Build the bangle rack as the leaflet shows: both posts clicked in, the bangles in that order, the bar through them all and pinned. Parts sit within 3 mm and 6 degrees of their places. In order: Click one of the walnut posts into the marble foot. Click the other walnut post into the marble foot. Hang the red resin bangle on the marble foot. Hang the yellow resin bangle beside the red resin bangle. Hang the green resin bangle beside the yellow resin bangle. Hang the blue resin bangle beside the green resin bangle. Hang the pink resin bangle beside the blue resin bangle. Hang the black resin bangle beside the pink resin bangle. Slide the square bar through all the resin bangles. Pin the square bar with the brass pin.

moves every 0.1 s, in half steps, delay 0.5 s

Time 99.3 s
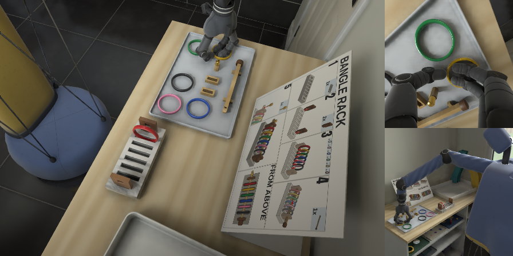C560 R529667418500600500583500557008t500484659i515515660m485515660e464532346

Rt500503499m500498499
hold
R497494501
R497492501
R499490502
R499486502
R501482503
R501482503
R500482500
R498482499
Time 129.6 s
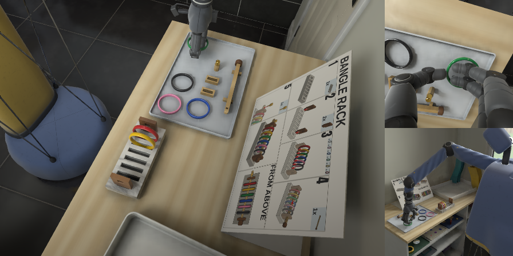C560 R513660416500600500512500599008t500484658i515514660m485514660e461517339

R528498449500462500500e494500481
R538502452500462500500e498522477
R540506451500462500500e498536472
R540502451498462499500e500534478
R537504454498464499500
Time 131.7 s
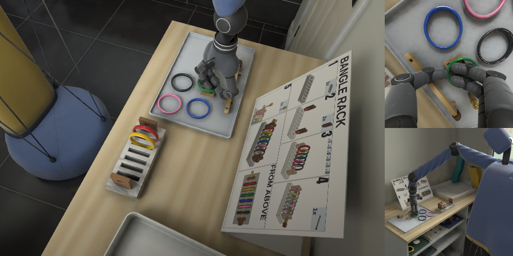C560 R528665379500600500435500576008t500484658i515514660m485514660e455520321

Rm500501500
R499496502
R499494502
R499494502
R496492503
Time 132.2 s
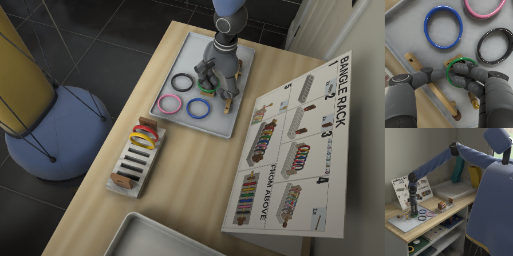C560 R528665379500600500435500576015t500481658i515518660m485518660e455520321

R496488503t500499500i500501500m500501500
R497482501
R497474501504500496500t500493500i500507500m500507500
R496466504513500487500
R491466504520500479500t500493500i500507500m500507500
R488472505524500474500t500489502i500511500m500511500
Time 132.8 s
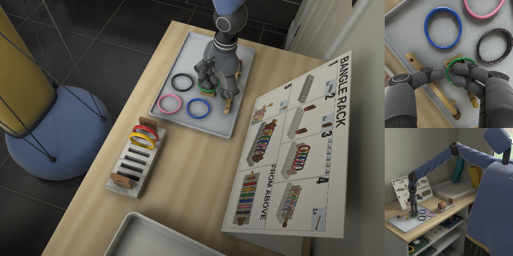C560 R527664379500600500435500576015t500481658i515518660m485518660e455519321

R488476510528500471500t500494501i500506500m500506500
R488480510529500470500t500491504i500512506m500512506
R488486510528502471500t500497500i500503500m500503500e436540401
R489492508530504472500t500495505i500510510m500510510
R489498508531506473500t500494508i500509511m500509511
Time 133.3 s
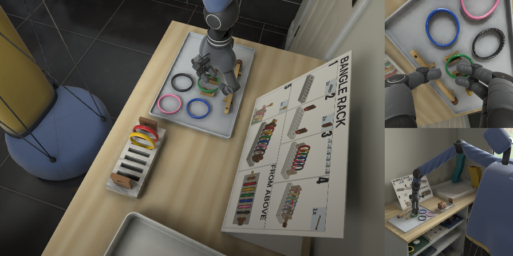C560 R527657379511599509435500576030t500473658i515526660m485526660e448516310

R490504506533506474500t500488515i500508512m500508512
R491504509534508477500t500493508i500503505m500503505e432582426
R489508508534510477500t500493506i500506504m500506504
R491512509531508478500t500497503i500504503m500504503
R489522508528506480500t500494502i500506502m500506502
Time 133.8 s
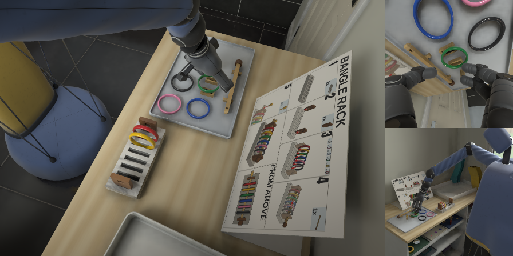C560 R525653382536588531436498577054t500463663i515539667m485539667e432524285

R495522506520506483500
R496524503t500497500e483544489
R499518502
R498512504
hold
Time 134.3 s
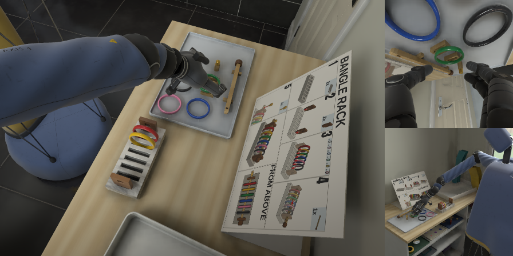C560 R523655384554568550441489580076t500451676i515549678m485549678e416544267

hold
R499500502
hold
hold
hold
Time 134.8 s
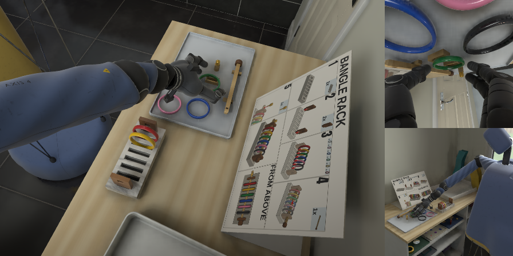C560 R523659384559561552442487580082t500447677i515551678m485551678e411553264

hold
R499498502t500501500i500499500m500499500
R499502502t500504500i500497500m500497500
R499504502t500502500i500498500m500498500
R497504501t500503500i500497500m500497500
R497504501t500501500i500499500m500499500
R499502502t500501500
Rt500499500
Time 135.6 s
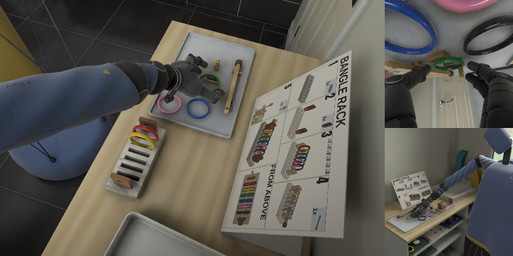C560 R523660384559561552442487580082t500447677i515551678m485551678e411554264

hold
Rt500499500
R499498502t500501500
hold
hold
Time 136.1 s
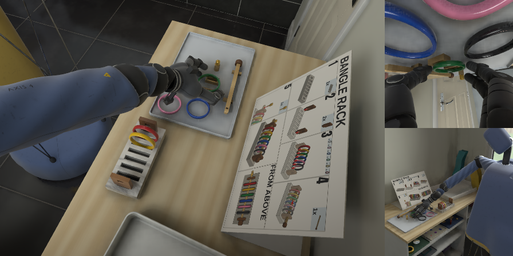C560 R523661384559561552442487580076t500450677i515549678m485549678e411555264

R496498503
hold
R499498502
Rt500505495i500495496m500495496
hold
Rt500503498i500497499m500497499
Rt500503501i500497501m500498501
Rt500506502i500495501m500496501
Rt500507501i500493500m500494500
